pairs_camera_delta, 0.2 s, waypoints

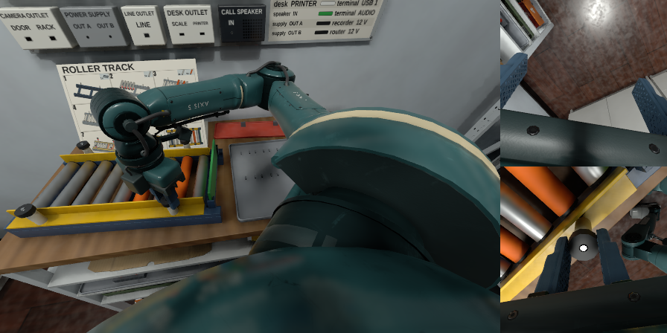R -183 74 413, 0 71 71, 90 31 -32, 28. L -526 231 41, 0 71 71, -57 58 -58, 110. Base. Head -56 45. Camera 449, 0 -71 -71

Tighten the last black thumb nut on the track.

R: position x=+0 y=-1 z=+0 rotation rx=+0.0 ry=-1.4 rz=-1.4 grip=+14 | L: position x=+0 y=+0 z=+0 | base forward=+0 left=+0 turn_left=+0.0 | head pan=+0.2 tilt=+0.0
